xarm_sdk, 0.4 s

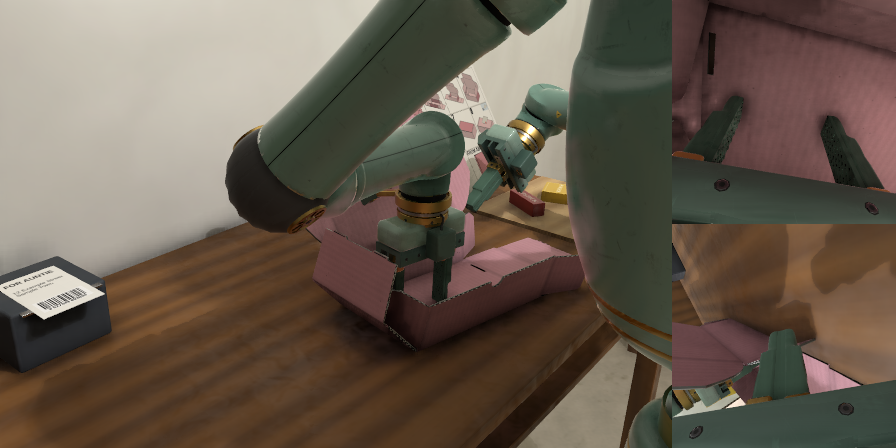R 515 -90 59, -12 78 -62, 10 -61 -79, 0. L 350 131 15, 0 0 -100, 15 -99 0, 69. Base. Camera -317 619 463, 81 -44 -38, -48 -88 0
right.set_servo_cartesian([514.8, -89.6, 58.9, -128.0, -0.2, 8.7])
right.set_gripper_position(0)
left.set_servo_cartesian([350.0, 131.5, 14.8, -180.0, -0.2, 8.5])
left.set_gripper_position(536)
base.move(0.0, 0.0, 0.0)

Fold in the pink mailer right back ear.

right.set_servo_cartesian([515.7, -82.5, 50.2, -128.0, -0.1, 8.7])
right.set_gripper_position(2)
left.set_servo_cartesian([349.4, 131.8, 3.5, -179.9, -0.1, 8.5])
left.set_gripper_position(538)
